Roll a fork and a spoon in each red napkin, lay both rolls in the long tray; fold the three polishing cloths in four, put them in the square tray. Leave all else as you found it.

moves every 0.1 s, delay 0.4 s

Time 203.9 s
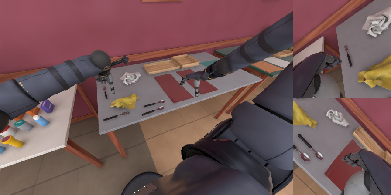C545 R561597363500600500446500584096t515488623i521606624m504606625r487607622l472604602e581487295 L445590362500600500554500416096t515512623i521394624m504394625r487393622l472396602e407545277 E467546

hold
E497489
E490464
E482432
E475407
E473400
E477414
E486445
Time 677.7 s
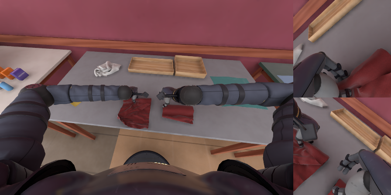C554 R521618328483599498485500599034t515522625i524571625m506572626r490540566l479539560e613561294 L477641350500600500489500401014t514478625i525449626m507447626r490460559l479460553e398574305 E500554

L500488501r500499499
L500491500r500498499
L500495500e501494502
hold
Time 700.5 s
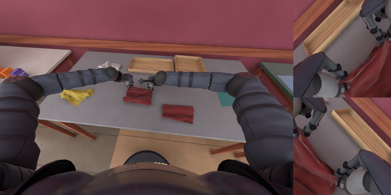C554 R505636368494600499480500598000t515539625i525550626m506552626r490540558l479540553e585568313 L468636373506600498458500409000t515464625i524451625m508451626r490460558l479460553e393565305 E500554

Rr500501499 Lr500499499
Rr500502499 Lr500499499
R501502501 L500501500499500498500r500499499
R501505503 L499502501498500495500
R500507504 L498504502496500492500
R500509505 L498505503495500490500e498502498
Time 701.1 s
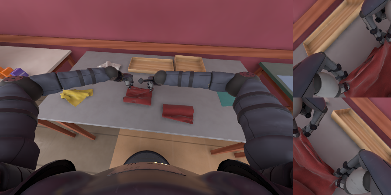C554 R505635368494600499480500598000t515539625i525550626m506552626r490541556l478542551e585568313 L468635373506600498458500409000t515464625i524451625m508451626r490458556l478458551e393564305 E500554

R500511506501500501500 L498505503495500489500
R501511506 L499505503495500489500
R501508505 L499504502496500491500
R500505503e498499501 L499503502498500493500
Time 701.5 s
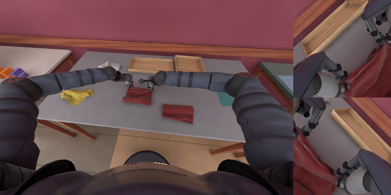C554 R505637369494600499480500598000t515539625i525550626m506552626r490543556l478542551e584569313 L468636373513599494458500409000t515464625i524451625m508451626r490457556l478458551e392565304 E500554

R501503501
L499500500
R501500500
hold
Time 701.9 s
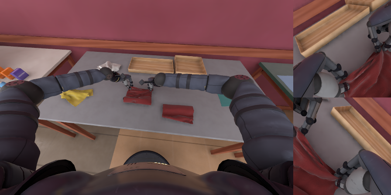C554 R505642372493600499480499598000t515539625i525550626m506552626r490543556l478542551e583571313 L468638374528595487458500409000t515464625i524451625m508451626r490457556l478458551e392568303 E500554

hold
R500500501t501513496i497494498m500495497
R500499501t500502498i499504500m501504499r500499502l500499501
R500499501t500486500i500518501m501518500r500498506l500499503
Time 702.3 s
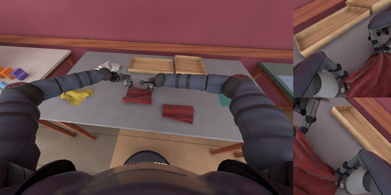C554 R505642372493600500480499598000t515539625i525550626m506552626r490543556l478542551e582571313 L468638374531594486458500409000t515464625i525451625m508451626r490457556l478458551e391569302 E500554

R500499501t500477500i500524501m500523500l501498507
R499498501t500478500i500523499m500520500r500499507l501498507
Rt500488499i499513498
Rr500499503 L500500500
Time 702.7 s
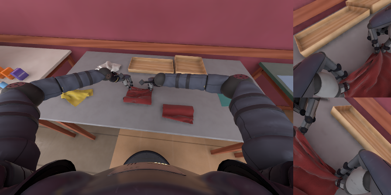C554 R505642372493600500480499598000t515539625i524552626m506555625r490542557l478541552e582571313 L468638374531594486458500409000t515464625i524451625m508451626r490457556l478458551e391569302 E500554

Rl500500501
Rr500500501
hold
hold
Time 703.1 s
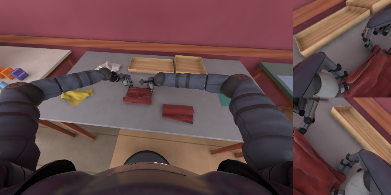C554 R505642373494600500480499598046t515516624i524577626m507577625r490540565l479539559e582570313 L468638374531594486458501409000t515464625i524451625m508451626r490457556l478458551e391569302 E500554

R499498500
R498495500
R495494501500501499500
R492494501500503499500
R490496501500504500500
R489498502500503500500
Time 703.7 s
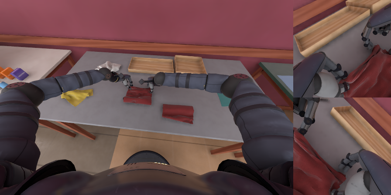C554 R504641373494600500480499598047t515515624i523578625m507578625r490540566l479539560e582570313 L468638374531594486458500409000t515464625i524451625m508451626r490457556l478458551e391569302 E500554

R490500501500502500500
R493501501500502499500
R496500501
R499500500501501500500
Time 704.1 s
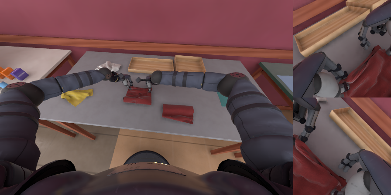C554 R501639373494600500484499599047t515515624i523578625m507578625r490540566l479539560e579570315 L468638374531594486458500409000t515464625i524451625m508451626r490457556l478458551e391569302 E500554

R500500500
hold
hold
hold
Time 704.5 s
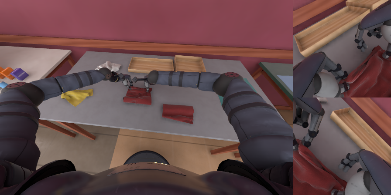C554 R498639374495600500487499599047t515515624i523578625m507578625r490540566l479539560e575570316 L468638374531594486458500409000t515464625i524451625m508451626r490457556l478458551e391569302 E500554

R499502499
R499505499
R499508499
R498509499
R498507499
R498505500
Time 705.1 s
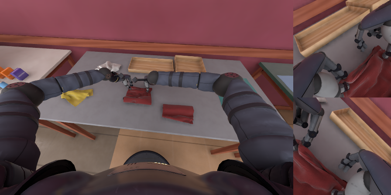C554 R498640374495600501487499599047t515515624i523578625m507578625r490540566l479539560e575571315 L468638374531594486458500409000t515464625i524451625m508451626r490457556l478458551e391569302 E500554

hold
hold
hold
R501502498t501505500i500495500m500495500
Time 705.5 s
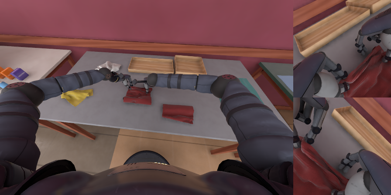C554 R497643373495600501487499599048t515515624i523578625m507578625r490540566l479539560e574573315 L468638374531594486458500409000t515464625i524451625m508451626r490457556l478458551e391569302 E500554

R501502496500500500500
R501502495t501505500i500495500m500495500
R501502495t501504500i500495500m500495500e502498500
R501502495t500503500i500495500m500495500
R500502495t500503501i500495500m500495500
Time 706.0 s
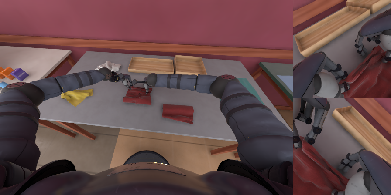C554 R497643373495600500487499599046t514516624i523577625m507577625r490540566l479539560e574573315 L468638375531594486458501409000t515464625i524451625m508451626r490457556l478458551e391569302 E500554

R500502494i500495500m500495500
R501502494t501502501i500495500m500495500
Rt501503500i500495500m500495500
Rt501504500i500495500m500495500
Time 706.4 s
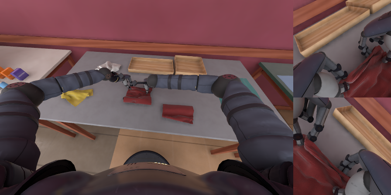C554 R497643371495600500487499599032t515523624i523570625m506570625r490540566l479539560e575573315 L468638375531594486458501409000t515464625i524451625m508451626r490457556l478458551e391569302 E500554

Ri500495500m500495500
Rt500504500i500495500m500495500
Rt500504500i500495500m500495500
Rt500504500i500495500m500495500
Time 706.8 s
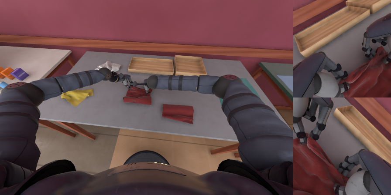C554 R497643370495600501487499599020t515528624i523564625m506563625r490540566l479539560e575573315 L468638375531594486458501409000t515464625i524451625m508451626r490457556l478458551e391569303 E500554

Rt500504500i500494500m500494500
Rt500505500i500494500m500494500
Rt500505500i500493499m500494500
Rt500506500i500494498m500494499
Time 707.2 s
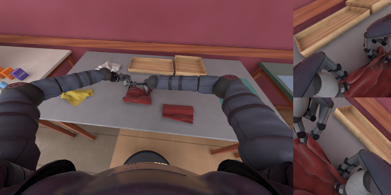C554 R497643370495600500487499599010t515532624i524557626m507557626r490540566l479539560e575573315 L468638375531594486458501409000t515464625i524451625m508451626r490457556l478458551e391569303 E500554

Rt500507500
R501501499t501507498i499497499m499496498 L500499499
R501498498t501512496i498495499m499493497r500500497l500501498 L500497498
R501494497500499501500t501515495i498493498m499491496l501500497 L499495497499500500500
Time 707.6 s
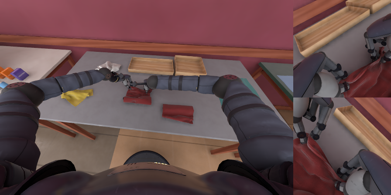C554 R497643370495600500487499599001t515535625i524551626m507551626r490540566l479539560e575573315 L468638375531594486458501409000t515464625i524451625m508451626r490457556l478458551e391569303 E500554

R501490497r500500497l501500497 L499494495
R500488496499499501500i498494498r500500497l501501497 L500493493
R500488495499498501500r500500497l501500498 L499492493
R501489495r500500497l500500498 L499493494
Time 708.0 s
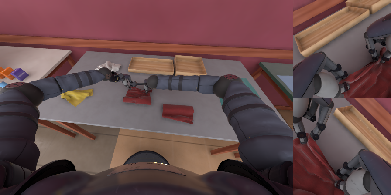C554 R497643369495600500487499599000t515536625i524548625m507550626r490540565l479539559e576573315 L468638374531594486458501409000t515464625i524451625m508451626r490457556l478458551e391569302 E500554

R501489496499499501500r500500497l500500498 L499493495
R500490497l500500498 L500494495
R500493497500499501500r500501498l500501498 L500495497
R500496498l500501498 L500497498
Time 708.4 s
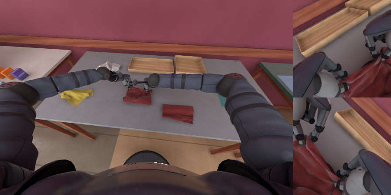C554 R497638367493600499485500599000t515535625i524547625m508549627r490540561l479540555e578570315 L467635371531594486458500409000t515464625i524451625m508451626r490457556l478458551e389567301 E500554

Rr499501498
Rr499501499l500501499
hold
Rr500502499
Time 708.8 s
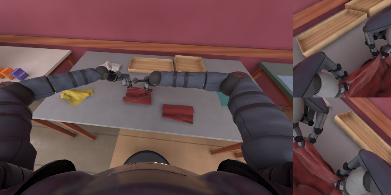C554 R497634366492600499483500599000t515536625i524547625m508549627r490540558l479540553e580569314 L467632369531594486458500409000t515464625i524451625m508451626r490457556l478458551e387566300 E500554

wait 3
R500498497e502496500 L500497496
R500496493500500501500e503495500 L499494492501500501500
R500493490499500502500 L498492490502500502500
R500492489 L499490487501500503500
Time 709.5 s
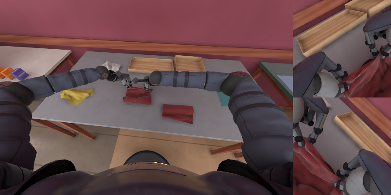C554 R497633365491600499483500599000t515536625i524547625m508549627r490543556l478541551e580569314 L467632369531594486458500409000t515464625i524451625m508451626r490457556l478458551e387566300 E500554

R500492488500500501500 L499490486e493491495
R499493487500500502500 L499491486501500502500e493490495
R499494487 L499493485
R499496486 L498495485
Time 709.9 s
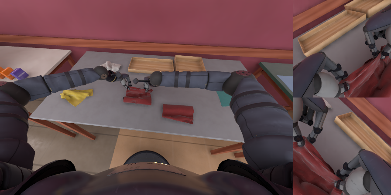C554 R497632363490599498483500599000t515536625i524547625m508549627r490543556l478541551e582567314 L467630366530595487458501409000t515464625i524451625m508451626r490457556l478458551e385564298 E500554

R499497486 L498496484
R498498486 L498498484
R498499486 L498500484
R499500486 L499502484
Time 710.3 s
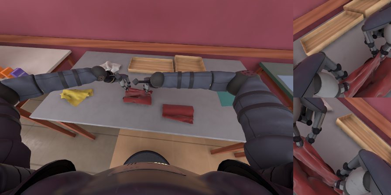C554 R497628357488599498483500599000t515536625i524547625m508549627r490543556l478541551e584566313 L466626360527596488459500409000t515464625i524451625m508451626r490457556l478458551e381560295 E500554

R499502486 L499504484
R499504486e500500500 L498505484
R499505486 L498507485
R498506487 L499510487
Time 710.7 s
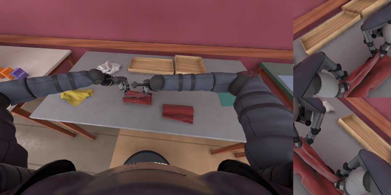C554 R496628351488599498483500599000t515536625i524547625m508549627r490543556l478541551e585567313 L465625353527596488459500409000t515464625i524451625m508451626r490457556l478458551e378560292 E500554

R499509488 L499511488
R499510490 L499512489
R499511491 L499514491
R499512493 L499514494
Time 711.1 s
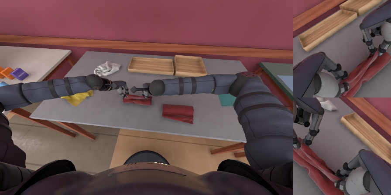C554 R495629345488599498483500599000t515536625i524547625m508549627r490543556l478541551e585568313 L465627346527596488459500409000t515464625i524451625m508451626r490457556l478458551e375562288 E500554

R500510495 L499511496
R500506497 L500507497
L500504499
R500501499
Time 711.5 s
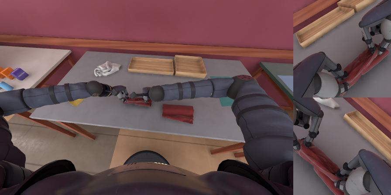C554 R495633340488599498483500599000t515536625i524547625m508549627r490543556l478541551e585571312 L464633342527596488459500409000t515464625i524451625m508451626r490457556l478458551e374565286 E500554

hold
hold
R500501498 L500501498
R500502496 L500502496
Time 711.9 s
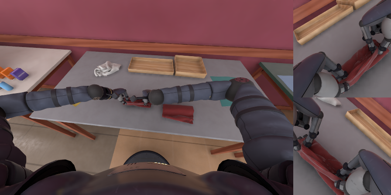C554 R495636339488599498483500599000t515536625i524547625m508549627r490543556l478541551e585573311 L464636340527596488459500409000t515464625i524451625m508451626r490457556l478458551e374567285 E500554

R500503495 L499502496
R500502496 L499502496
R500501498
hold
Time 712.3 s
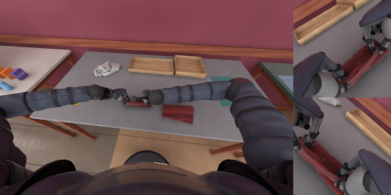C554 R494637338488599498483500599000t515536625i524547625m508549627r490543556l478541551e584574311 L464637340527596488458500409000t515464625i524451625m508451626r490457556l478458551e374567285 E500554

hold
R500500499t501514495m497493496 L500500499
R500500497t500509497i499501500m498499498r500499502l500500501 L500500498t501491497i499500500m499502498r500501502l500501501
R500500497t500499499i501513503m499510499r500499504l500499503 L500500498t500501499i500490501m499491499r500501504l501502505
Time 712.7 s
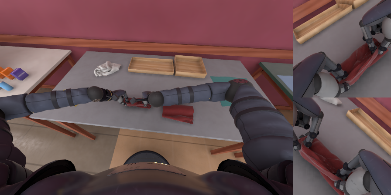C554 R494638337488599498483500599000t515536625i524547625m508549627r490543556l478541551e584575311 L464637339527596488458500409000t515464625i524451625m508451626r490457556l478458551e374567284 E500554

R500500497t500491499i500514500m500517499r500497507l501498507 L500500498t500508499i500484500m500483499r500502508l500501506
R499500497t500488500i500516501m500516500r500498507 L500500498t500511500i500481501m499484500r500501505l501502507
Rt500492500i499511499m500509500 L500500498t500508500i499490500
R500500499i499506499l500500502 L500500498m499497500r500500502
Rr500500502 Ll500500501
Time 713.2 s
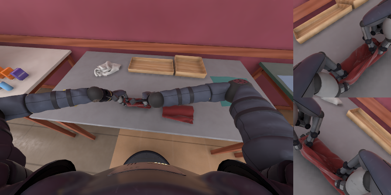C554 R494638336488599498483500599000t515537624i524551626m507552626r490542558l478541552e584575311 L464638338527596488459500409000t515463625i524448626m507448626r490458558l478459552e373567284 E500554

Lr500500502
Lr500500502
hold
R500500498 L500500499
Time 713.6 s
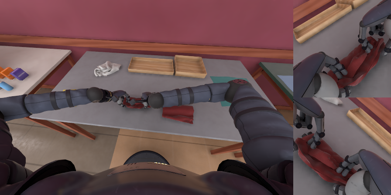C554 R494638335488599498483500599025t515527624i524567625m507567625r490540565l479539559e584575311 L464638337527596488459500409025t515473624i523433626m506433626r490459563l479461559e373568283 E500554

R499500494e498498501 L499501494
R499501489 L498502489
R499502485 L498502485
R499502482 L498501482
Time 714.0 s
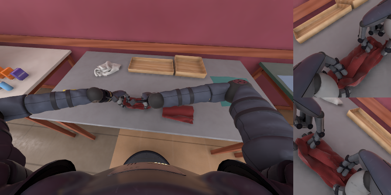C554 R494638335488599498483500599025t515527624i523567625m507567625r490540566l479539559e584575311 L464638337527596488459500409025t515473624i523433625m506433625r490460566l479461560e373568283 E500554

R500498482 L496496484
R502494483 L495490487
R504488489 L495484492e493488492
R505483494 L495482496e495486495
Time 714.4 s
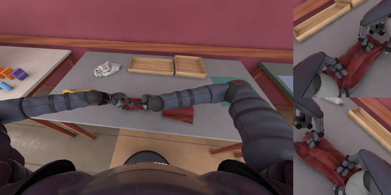C554 R494639331488599498483500599025t515527624i523567625m507567625r490540566l479539559e584576311 L463639333527596488459500409025t515473624i523433625m506433625r490460566l479461560e372568281 E500554

R507482497500501500500e505487502 L494482500500499501500
R509483499500502500500 L493483504500498502500
R511485502500502499500 L491484507501497503500
R513488505500503499500 L491486508501497504500
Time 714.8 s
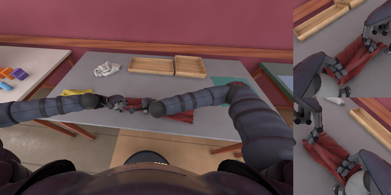C554 R495636324488599498483500599025t515527624i523567625m507567625r490540566l479539559e585577310 L461635327527596488459501409025t515473624i523433625m506433625r490460566l479461560e369566276 E500554

R514488507499504499500 L491486510501497504500
R514488507499504499500 L491486510501497504500
R514488507500503499500 L490486510502497504500
R513489506501503500500 L491487509502497503500
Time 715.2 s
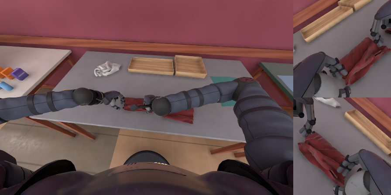C554 R498628323488599499485499599025t515527624i523567625m507567625r490540566l479539559e588571311 L457627329524596490461500408025t515473624i523433625m506433625r490460566l479461560e367561274 E500554

R511492504500503500500 L493490506501497502500
R507495502 L496494504500498502500
R503497502 L499497503
L500499501
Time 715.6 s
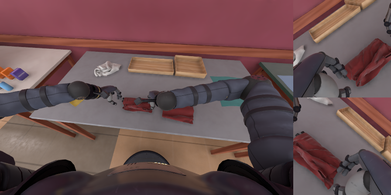C554 R505623326489599499491500600025t515527624i523567625m507567625r490540566l479539559e593568309 L453621333519598493466500406025t515473624i523433625m506433625r490460566l479461560e366558274 E500554

hold
hold
R507500500500501499500t500494500i500506500m500506500e504496498
R515501501500502499500t500486500i500514500m500514500e510495494
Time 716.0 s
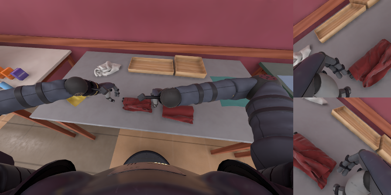C554 R508620328489599499494500600025t515527624i523567625m507567625r490540566l479539559e596566307 L451618335517598494468500405025t515473624i523433625m506433625r490460566l479461560e366557274 E500554

R522502502500503498500t500482500i500518500m500518500e516497490
R526502501500503498500e518497487
R528501501500503498500i500506500e520495485
R528502502500504498500e520497484
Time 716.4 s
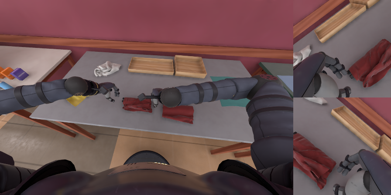C554 R509620328490599499494500600028t515525624i523569625m507568625r490540566l479539559e597565307 L451618335517598494468500405025t515473624i523433625m506433625r490460566l479461560e366557274 E500554

R527504502500504498500e519497484
R526506502500503498500
R526509502500504497500
R525512502500504497500
